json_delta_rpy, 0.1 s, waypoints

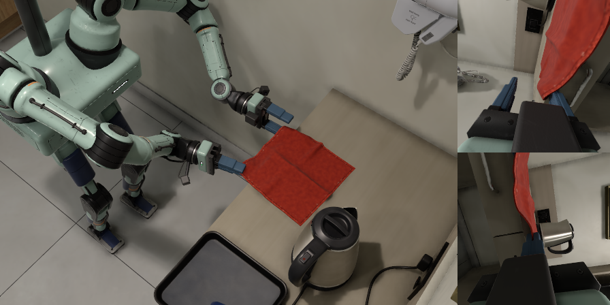R 485 138 741, 97 26 1, -1 0 100, 2. L 513 318 774, 100 5 0, 0 0 -100, 66. Camera 932 -487 2010, -33 43 -84, 78 62 0

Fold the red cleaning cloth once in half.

{"right": {"position": {"x": -0.3, "y": 0.1, "z": 0.3}, "rotation": {"roll": 0.6, "pitch": 0.4, "yaw": 0.0}, "grip": 0.00}, "left": {"position": {"x": -0.3, "y": 18.1, "z": 6.9}, "rotation": {"roll": -0.2, "pitch": 0.3, "yaw": 0.0}}}
